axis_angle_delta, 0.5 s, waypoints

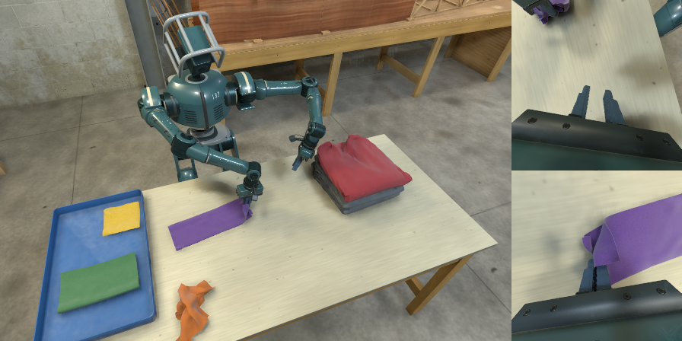R 463 86 837, 1 -18 -98, 7 -98 18, 3. L 384 356 927, 0 -42 -91, -87 45 -21, 26. Base. Camera 1324 -170 1938, -67 24 -70, 33 94 0

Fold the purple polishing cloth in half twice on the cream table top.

right position: 0.0 0.5 -1.5; rotation: 0.37 -0.90 -0.24 0.1; gripper: 0.0
left position: 0.0 0.0 0.0
base: 0.0 0.0 0.0
